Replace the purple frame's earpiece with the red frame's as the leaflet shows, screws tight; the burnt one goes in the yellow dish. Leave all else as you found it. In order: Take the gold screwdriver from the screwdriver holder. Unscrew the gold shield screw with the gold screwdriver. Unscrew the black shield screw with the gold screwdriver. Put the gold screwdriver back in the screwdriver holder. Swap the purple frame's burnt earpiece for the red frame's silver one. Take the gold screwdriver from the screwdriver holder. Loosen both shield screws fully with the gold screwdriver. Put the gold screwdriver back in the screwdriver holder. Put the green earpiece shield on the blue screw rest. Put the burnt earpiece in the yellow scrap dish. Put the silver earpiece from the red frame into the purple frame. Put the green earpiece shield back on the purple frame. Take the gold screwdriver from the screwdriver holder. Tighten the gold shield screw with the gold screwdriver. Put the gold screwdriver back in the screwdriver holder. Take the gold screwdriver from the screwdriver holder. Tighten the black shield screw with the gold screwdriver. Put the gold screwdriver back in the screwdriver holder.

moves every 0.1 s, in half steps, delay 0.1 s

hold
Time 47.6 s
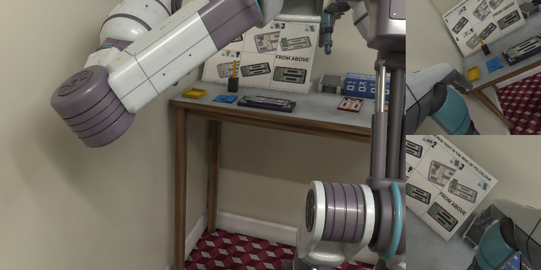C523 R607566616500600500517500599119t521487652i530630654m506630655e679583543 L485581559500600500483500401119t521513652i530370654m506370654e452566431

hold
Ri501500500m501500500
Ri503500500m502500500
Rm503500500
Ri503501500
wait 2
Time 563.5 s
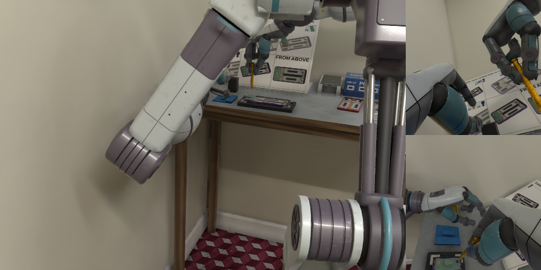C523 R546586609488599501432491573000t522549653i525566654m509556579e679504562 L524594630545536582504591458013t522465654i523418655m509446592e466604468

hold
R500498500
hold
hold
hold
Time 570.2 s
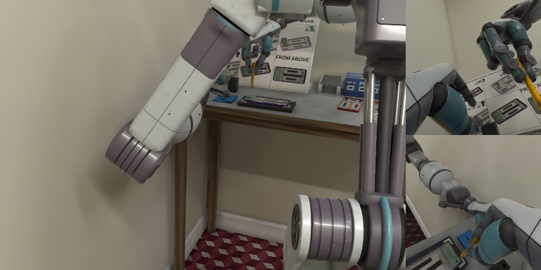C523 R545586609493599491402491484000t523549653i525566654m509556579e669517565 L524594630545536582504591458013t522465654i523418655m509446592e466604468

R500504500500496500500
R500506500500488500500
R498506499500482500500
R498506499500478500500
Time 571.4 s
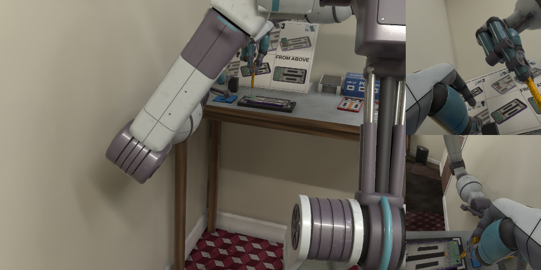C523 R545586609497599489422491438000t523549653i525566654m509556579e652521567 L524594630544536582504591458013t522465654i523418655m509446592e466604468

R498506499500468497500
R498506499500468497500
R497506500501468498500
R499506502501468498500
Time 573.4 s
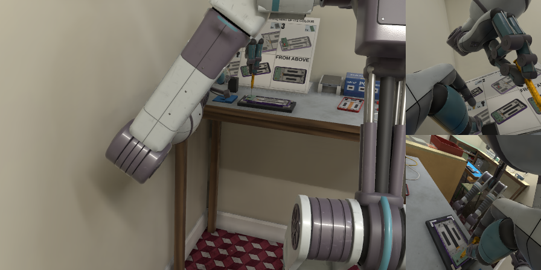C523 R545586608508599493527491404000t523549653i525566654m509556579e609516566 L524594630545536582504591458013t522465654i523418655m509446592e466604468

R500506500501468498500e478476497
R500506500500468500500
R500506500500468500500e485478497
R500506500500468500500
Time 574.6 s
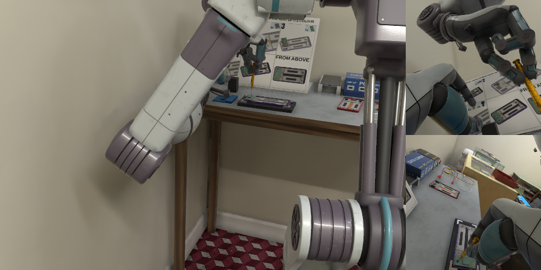C523 R545586608511599501583492445000t523549653i525566654m509556579e604504565 L524594630545536582504591458013t522465654i523418655m509446592e466604468

R502506501500470500500
R501506498500474500500e512504504
R500506500501480498500
R500506500500486500500e508508503
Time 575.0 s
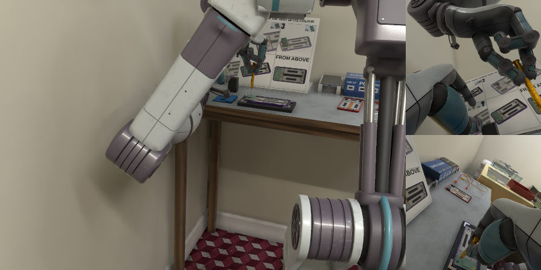C523 R545586608510599503593492463000t522549653i525566654m509556579e606504566 L524594630545536582504591458013t522465654i523418655m509446592e466603468

R500506500500492500500
hold
hold
hold
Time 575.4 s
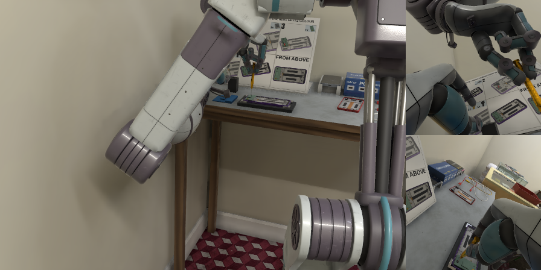C523 R545586608510599504594491468000t522549653i525566654m509556579e608504566 L524594630545536582504591458013t522465654i523418655m509446592e466604468

R499508502500494500500
R499508502500488500500e506506502
R502508501500482500500
R503508500500478500500e518510503
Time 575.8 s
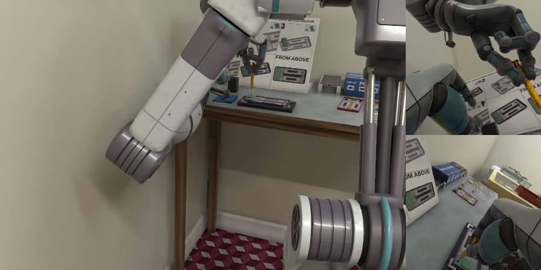C523 R545586608510599504596491473000t523549653i525566654m509556579e608504566 L524594630545536582504591458013t522465654i523418655m509446592e466604468

R502508501500472500500e522514503
R502508501500470500500e524514504
R501510498500468500500e525514506
R501508498500468500500e528516505
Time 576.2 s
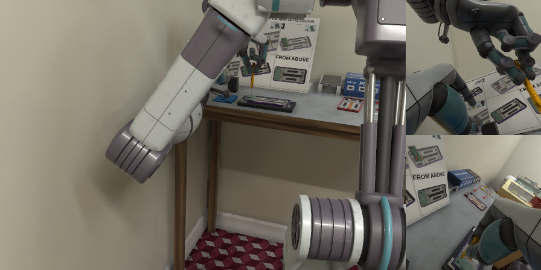C523 R545586608509599506599491493000t522549653i525566654m509556579e612506567 L524594630545536582504591458013t522465654i523418655m509446592e466604468

R501508498500468500500e528518505
R502508501500468500500e528518505
R502508501500468500500e529518503
R500508500500468500500e531520505
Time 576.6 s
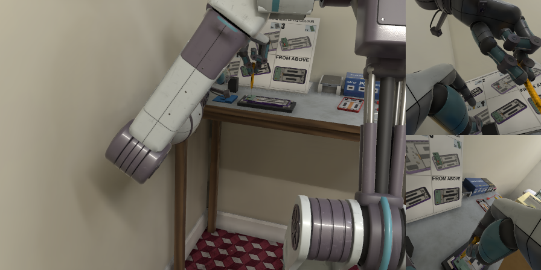C523 R546586608507599508598491517000t522549653i525566654m509556579e618508568 L524594630545536582504591458013t522465654i523418655m509446592e466604468

R502508501500468500500e532520503
R502508501500468500500e535524502
R502508501500468500500e536522501
R502510501500468500500
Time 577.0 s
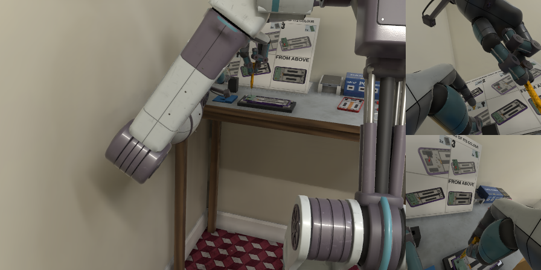C523 R546586608505599510591491540000t522549653i525566654m509556579e625512569 L524594630545536582504591458013t522465654i523418655m509446592e466604468

R502508501502468501500e536512501
R502508501499468502500e539524500
R502510501499468502500
R503510502500468500500t502517494e537514499
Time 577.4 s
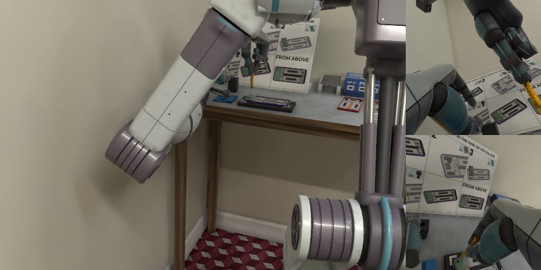C523 R546586608502599510580492560000t522549653i525566654m509556579e632515569 L524594630545536582504591458013t522465654i523418655m509446592e466604468

R503508500500468500500e541524497
R503508500500468500500e541520497
R502508501502468501500e541516497
R502508501500468503500
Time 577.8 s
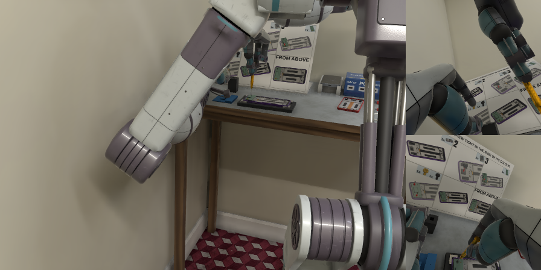C523 R546586608500599511563491577000t522549653i525567654m509556579e640517569 L524594630545536582504591458013t522465654i523418655m509446592e466604468

R502508501499468502500
R500508500500468500500e537494499
R502508501500468500500e539510496
R502508501499468502500
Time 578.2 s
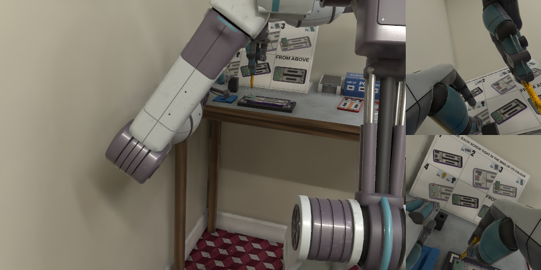C523 R546586608497599511544491589000t522549653i525567654m509556579e648516569 L524594630545536582504591458013t522465654i523418655m509446592e466604468

R503508502499468502500
R502508501500466500500
R502508501500468500500
R500508500499468502500
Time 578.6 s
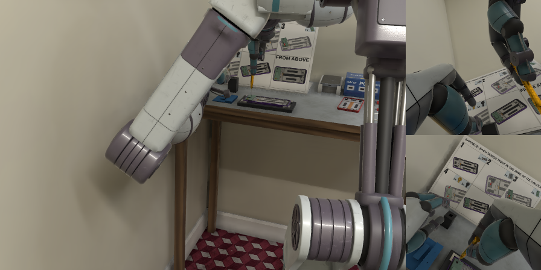C523 R546586609495599510521491597000t521549653i525567654m509556579e656515568 L524594630545536582504591458013t522465654i523418655m509446592e466604468

R502508501499468502500
R502508501499468502500
R503508502499468502500
R502508501499468502500
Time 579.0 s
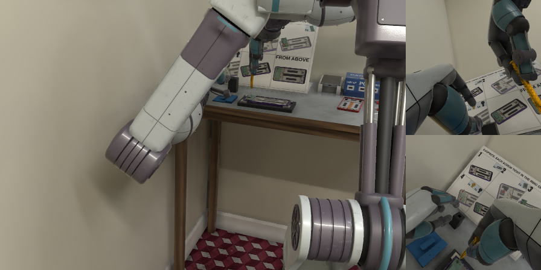C523 R546586609493599508498492600000t521549653i525567654m509556579e663513566 L524594630545536582504591458013t522465654i523418655m509446592e466604468

R502508501499468502500
R500508500499466502500t504516494
R502508501500468500500
R502508501499468502500
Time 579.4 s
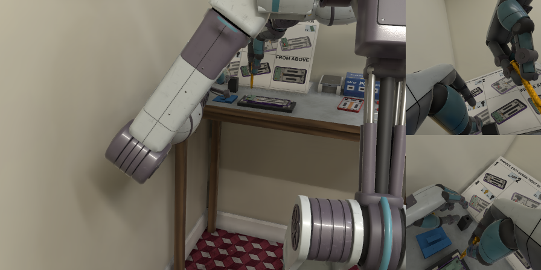C523 R546586609491599506475492596000t522549653i525567654m509556579e670511565 L524594630545536582504591458013t522465654i523418655m509446592e466604468

R502508501499468502500
R503508502499468502500
R502508501499468502500
R502508501499468502500
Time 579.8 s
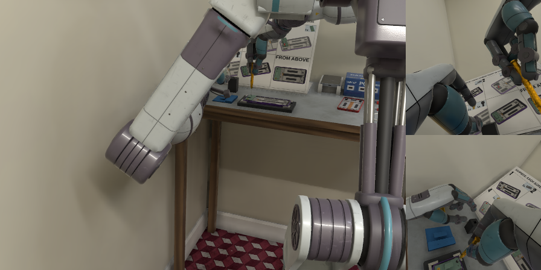C523 R546586609490599504453492588000t522549653i525566654m509556579e675508563 L524594630545536582504591458013t522465654i523418655m509446592e466604468

R502508501499470502500
R502508501500474500500
R500508500500480500500
R499508502499486502500
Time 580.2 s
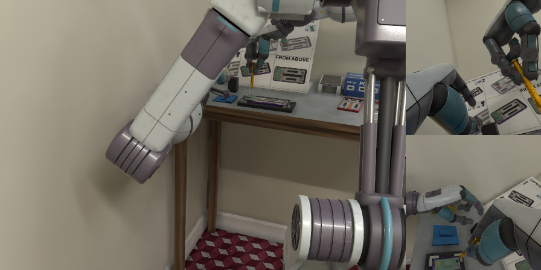C523 R546586609489599502436491576000t522549653i525566654m509556579e678505562 L524594630545536582504591458013t522465654i523418655m509446592e466604468

R499508502499492502500
R502508501
hold
hold
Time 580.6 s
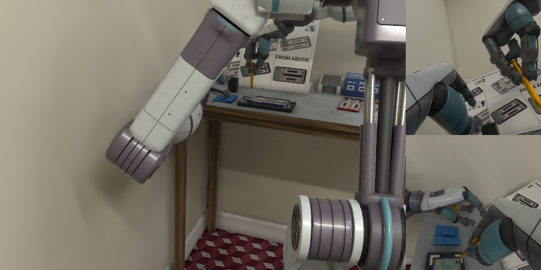C523 R546586609488599501432491573000t522549653i525566654m509556579e678504562 L524594630545536582504591458013t522465654i523418655m509446592e466604468

R500506500
R501504498
R501502498
R502500501
hold
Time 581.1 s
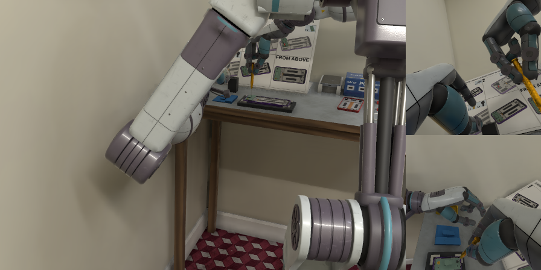C523 R546586609488599501432491573000t522549653i525566654m509556579e679504562 L524594630545536582504591458013t522465654i523418655m509446592e466604468

R499498502t505517494
hold
hold
hold
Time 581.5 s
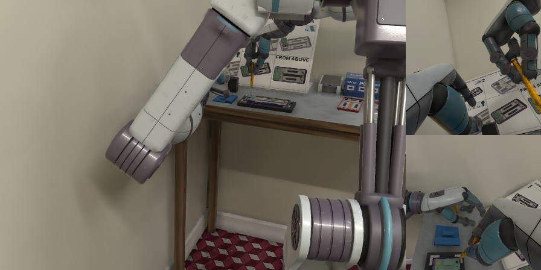C523 R546586609488599501432491573000t522549653i525566654m509556579e678504562 L524594630545536582504591458013t522465654i523418655m509446592e466604468

R500498500
R501494498
R501494498500508500500
R502496501500518500500
R500498500500530500500
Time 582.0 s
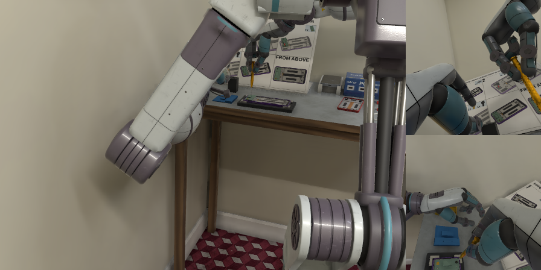C523 R546585609488599501434491575000t523549653i525566654m509556579e679504562 L524594630545536582504591458013t522465654i523418655m509446592e466604468

R500498500500540500500
R500500497500552500500
R500498497501562498500e454516514
R496500495500572497500
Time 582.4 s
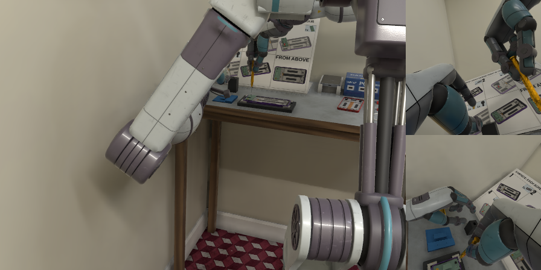C523 R547584609489599504458492591000t523549653i525566654m509556579e676508563 L524594630545536582504591458013t522465654i523418655m509446592e466604468

R495500497500580497500
R496502495500586497500
R496500495501588496500
R496500495501586496500e389516515
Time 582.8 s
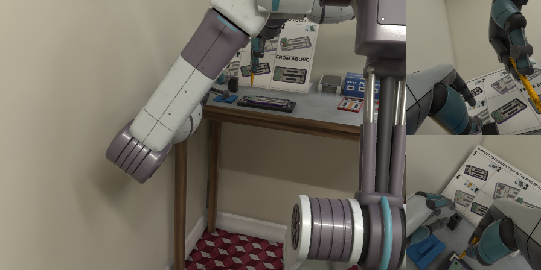C523 R546584609492599508515493599000t523549653i525566654m509556579e661513567 L524594630544536582504591458013t522465654i523418655m509446592e466604468

R496500495501586496500
R495502497501586496500
R492502497499586494500e392506500
R494502498499586494500e391448502
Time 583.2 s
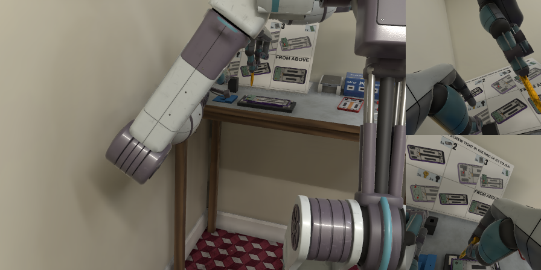C523 R546584608500599511576493565000t523549653i525566654m509556579e635519569 L524594630544536582504591458013t522465654i523418655m509446592e466604468

R494498498500588497500e393418499
R496498499500588497500e401426492
R496496499497586498500e412446487
R496498502497586498500e423468485
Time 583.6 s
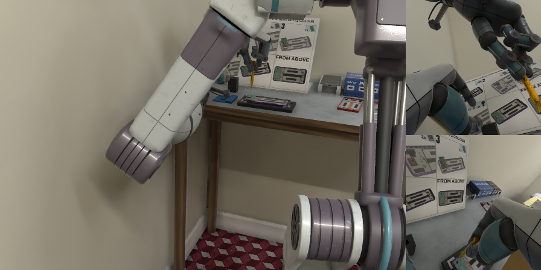C523 R546584608506599509599492514000t523549653i525566654m509556579e619507568 L524594630544536582504591458013t522465654i523418655m509446592e466604468

R496498502498586499500e434482486
R496500502498586499500e448494488
R498498503497586500500e461506490
R498500503499586502500
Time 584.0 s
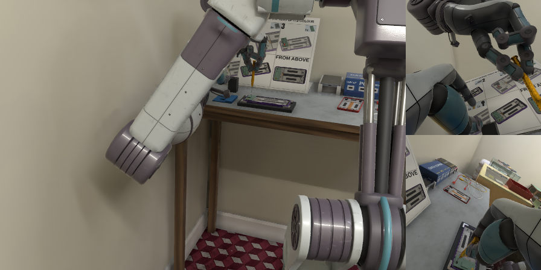C523 R545584608511599503588492452000t523549653i525566654m509556579e605502565 L524594630544536582504591458013t522465654i523418655m509446592e466604468

R499498504500586500500t502517494
R499506502497586500500e523554506
R499500504499586502500e546554510
R501502506499588502500
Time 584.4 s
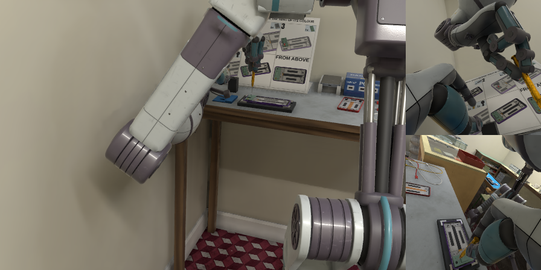C523 R545584608511599496542491410000t522549653i525566654m509556579e605509565 L524594630545536582504591458013t522465654i523418655m509446592e466604468

R504498505499588502500
R505502503499586502500
R502500504499586504500
R502500504499588504500
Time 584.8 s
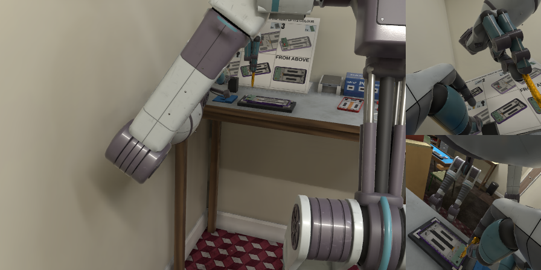C523 R545584609507599491479492402000t521549653i525566654m509556579e621515568 L524594630545536582504591458013t522465654i523418655m509446592e466604468

R503498502499588504500e636530497
R504498501499588504500
R504498501499586504500
R503498502501578506500
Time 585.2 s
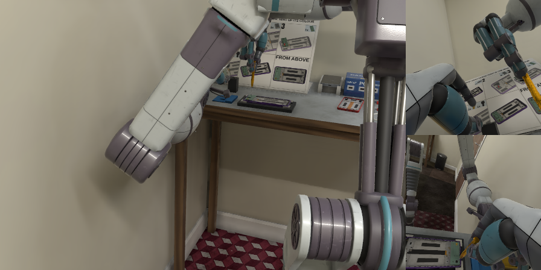C523 R545584609500599489425493434000t521549653i525566654m509556579e647519568 L524594630545536582503591458013t522465654i523418655m509446592e466603468

R502498501501568506500t505517494
R503500500499556504500
R503498500500546503500
R500500500502536504500
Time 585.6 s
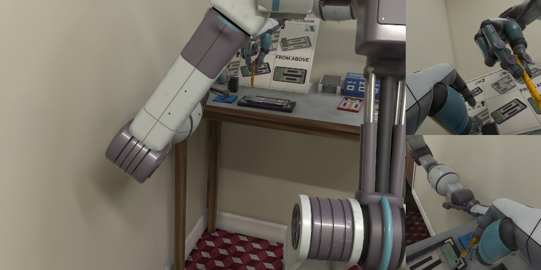C523 R545584610494599490403492479000t521549653i525566654m509556579e666516565 L524594630545536582504591458013t522465654i523418655m509446592e466603468

R500500500502526504500
R500502500500510503500
R499502502500498500500t505514496i502487495
R498506499500492500500t505512496i502489495
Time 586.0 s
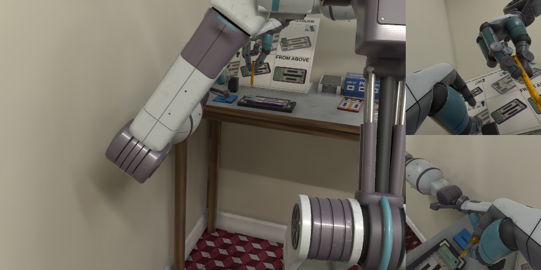C523 R545584610491599492400491497000t522549653i525566654m509556579e672513564 L524594630545536582504591458013t522465654i523418655m509446592e466603468

R500504500502490501500t503507498i500495498m500500499
R500502500500490500500
R500500500500492500500
Rt501506498
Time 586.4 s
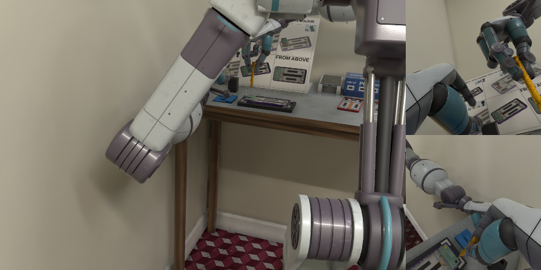C523 R545585610492599492401491491000t523549653i525567654m509556578e671514564 L524594630545536582504591458013t522465654i523418655m509446592e466604468

R500502500500498500500
hold
hold
R500500500501498498500
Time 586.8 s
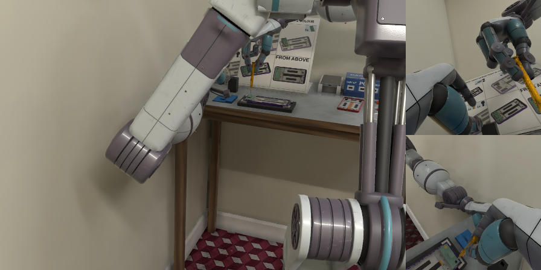C523 R545585610492599492401491489000t523549653i525567654m509556578e670515564 L524594630545536582504591458013t522465654i523418655m509446592e466604468

R501500498503496500500
R501500498503494500500
R501500498504494498500
R500500497504494498500
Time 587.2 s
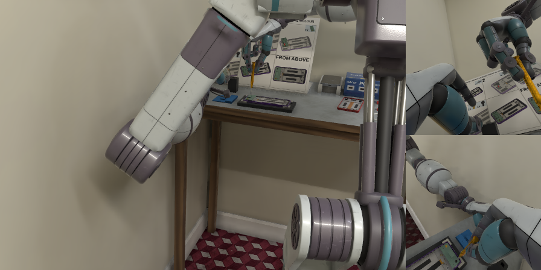C523 R545585609493599493401492486000t523549653i525567654m509556578e670515564 L524594630545536582504591458013t522465654i523418655m509446592e466604468

R500500497504496498500
hold
hold
hold
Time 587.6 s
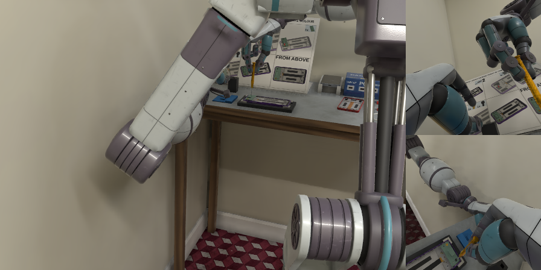C523 R545585609494600495402494483000t523549653i525567654m509556578e669514565 L524594630545536582504591458013t522465654i523418655m509446592e466604468

R500502500500498500500
R500502500500496500500t500506498i501493498m500500501
R500504500500494500500
R500504500500494500500
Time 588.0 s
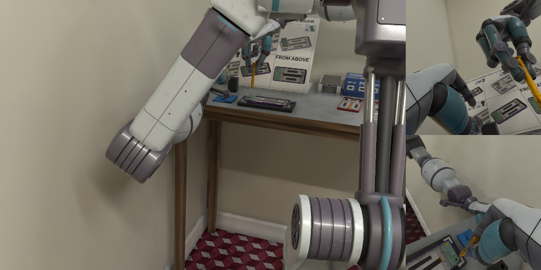C523 R546586609494600495402494481000t523549653i525567654m509556578e669514565 L524594630545536582504591458013t522465654i523418655m509446592e466604468

R500504500500496500500
R500502500500496500500
R500502500
hold
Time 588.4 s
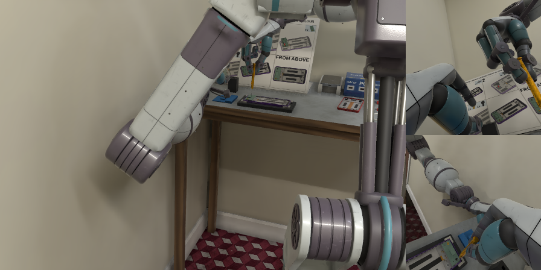C523 R545586609494600495403493478000t523549653i525567654m509556579e668516565 L524594630545536582504591458013t522465654i523418655m509446592e466604468

hold
R500494500 L499500492
R502486501 L495498482
R500478503 L492498477
R500476507 L491498474
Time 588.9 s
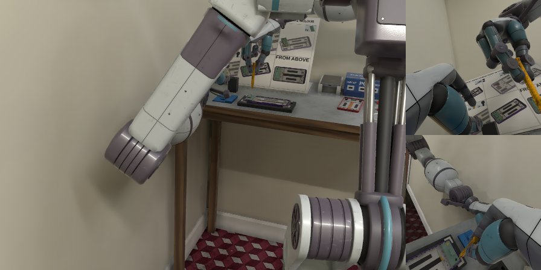C523 R546585609494600495403494478000t523549653i525567654m509556579e668515565 L523594629544536582504591458013t522465654i523418655m509446592e466603466

R500478514497502500500 L491500472
R502478521496504499500 L491500472
R504482522 L491500472
R500484522498504499500 L490498469
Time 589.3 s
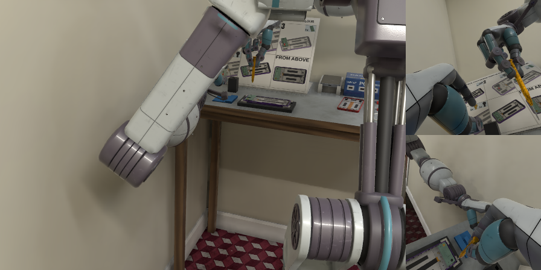C523 R546579613494600493402493479000t523549653i525567654m509556579e667513565 L521594622544536582504591458013t522465654i523418655m509446592e464602459

R496490524 L490500466
R492490529500504500500t500507498 L490498469
R488492531499504502500 L490502469
R486490534497504500500 L492502470
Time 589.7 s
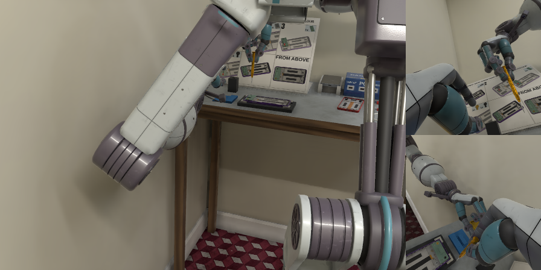C523 R545577617495600493402493482000t522549653i525567654m509556579e664512566 L519593616544536582504591458013t522465654i523418655m509446592e462600453

R484492533498504499500 L493500471
R483494532501504498500 L494498474
R483496532500504500500 L496498475
R483496532500504500500 L496500478
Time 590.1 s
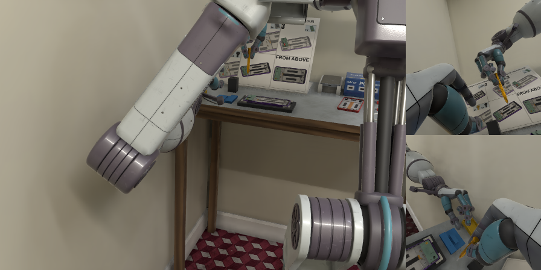C523 R542576624494599492401493485000t522549653i525567654m509556579e657512568 L518593609544536582504591458013t522465654i523418655m509446592e461598447

R484500530500506500500 L496500488
R484500526
R487502525503504500500
R486502527503504500500
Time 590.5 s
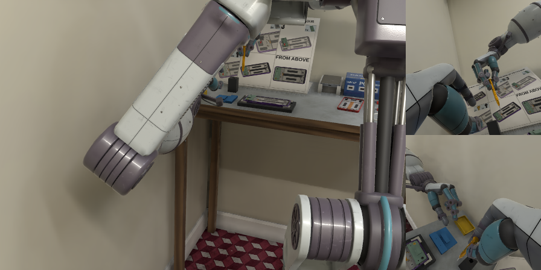C523 R538575631494599491401493488000t522549653i525567654m509556579e650513569 L517593606544536582504591458013t522465654i523418655m509446592e461597444

R486502527500506500500
R484502523
R486504520502504501500
R486504517503504500500
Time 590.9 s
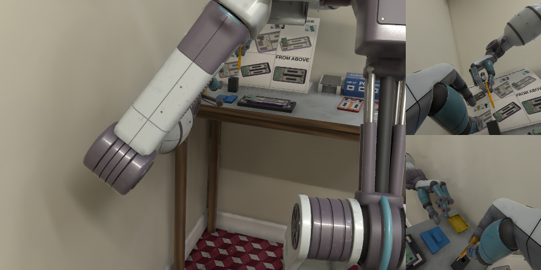C523 R535576636494599491401493491000t522549653i525567654m509556579e643513569 L517593606544536582504591458013t522465654i523418655m509446592e461597444

R489504516
R489504516500504500500
hold
R498502503
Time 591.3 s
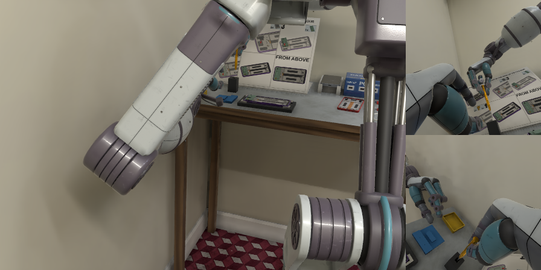C523 R532577640493599492400493494000t522549653i525567654m509556579e637514569 L517593606544536582504591458013t522465654i523418655m509446592e461597444

hold
hold
R500502500499500502500
R500504500498500503500
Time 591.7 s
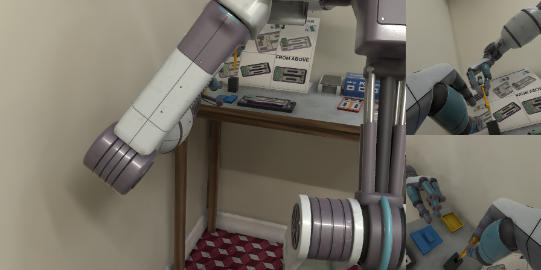C523 R532577640493599492400493494000t522549653i525567654m509556579e637514569 L517593606545536582504591458013t522465654i523418655m509446592e461597444

R500506500
R500508503499500502500
R499512502
R499518502
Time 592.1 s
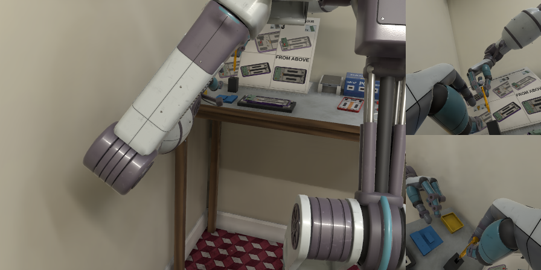C523 R532578641491599491401491494000t522549653i525567654m509556579e637516569 L517593606545536582504591458013t522465654i523418655m509446592e461597444

R500520500
R501520498
R501518498
R500514500
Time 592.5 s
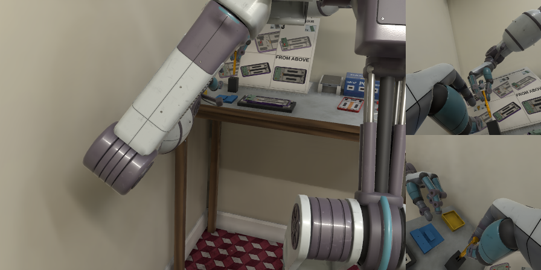C523 R532582641492599491401491494000t522549653i525567654m509556579e636518569 L517593606545536582504591458013t522465654i523418655m509446592e461597444

R500508500
R500504500
R500502500
hold
